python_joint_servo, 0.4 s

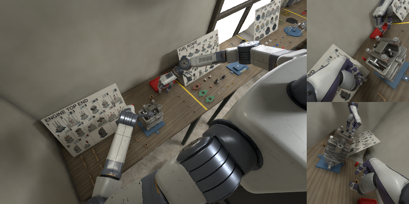R joints 55 33 -88 73 119 -32 -66, 541 -54 147, -1 24 -97, 27 94 23, 16, tips 23 25 125, 21 67 126, 7 44 74, -10 40 66, -21 39 60. L joints 13 54 -41 117 31 -54 29, 462 224 196, 0 0 -100, -93 37 0, 0, tips 15 -35 124, 17 -55 125, 6 -45 63, -10 -43 56, -22 -42 51. Torso joints 938. Base. Camera 88 344 950, 44 -31 -84, -58 -82 0
right.servo_j([0.963, 0.577, -1.537, 1.280, 2.069, -0.560, -1.144])
right.gripper.move(0.016)
right.move_thumb(0.023, 0.025, 0.125)
right.move_index(0.021, 0.067, 0.126)
right.move_middle(0.007, 0.044, 0.074)
right.move_ring(-0.010, 0.040, 0.066)
right.move_little(-0.021, 0.039, 0.060)
left.servo_j([0.232, 0.938, -0.707, 2.038, 0.544, -0.943, 0.505])
left.gripper.move(0.000)
left.move_thumb(0.015, -0.035, 0.124)
left.move_index(0.017, -0.055, 0.125)
left.move_middle(0.006, -0.045, 0.063)
left.move_ring(-0.010, -0.043, 0.056)
left.move_little(-0.022, -0.042, 0.051)
torso.move(0.938)
base.move(0.000, 0.000, 0.000)

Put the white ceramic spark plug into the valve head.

right.servo_j([0.964, 0.578, -1.538, 1.281, 2.068, -0.559, -1.143])
right.gripper.move(0.015)
right.move_ring(-0.010, 0.040, 0.065)
left.servo_j([0.321, 1.001, -0.673, 2.160, 0.648, -1.077, 0.548])
left.move_thumb(0.016, -0.046, 0.121)
left.move_index(0.018, -0.045, 0.122)
left.move_ring(-0.010, -0.042, 0.056)
left.move_little(-0.021, -0.042, 0.050)
